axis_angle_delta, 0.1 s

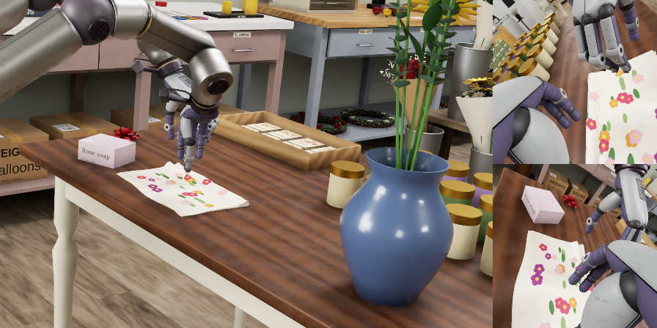R 596 -43 100, -3 2 -100, 28 96 1, 62, tips 16 12 137, 26 91 138, 6 91 138, -15 91 134. L 653 119 101, 0 -2 -100, -60 80 -2, 62, tips 16 -12 137, 26 -91 138, 6 -91 138, -15 -91 134. Camera -39 -1638 626, 42 86 -29, 91 -41 10

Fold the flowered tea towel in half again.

right position: -2.1 0.4 0.3; rotation: 0.00 0.00 1.00 14.0; gripper: 6.2; thumb: 0.0 -0.1 -0.1; index: 0.0 0.0 0.0; middle: 0.0 -0.1 0.0; ring: 0.0 0.0 0.0
left position: 0.0 -0.7 0.2; rotation: 0.03 -0.04 -1.00 14.0; gripper: 6.3; thumb: 0.0 0.0 0.0; index: 0.0 0.0 0.0; middle: 0.0 0.0 0.0; ring: 0.0 -0.1 0.0
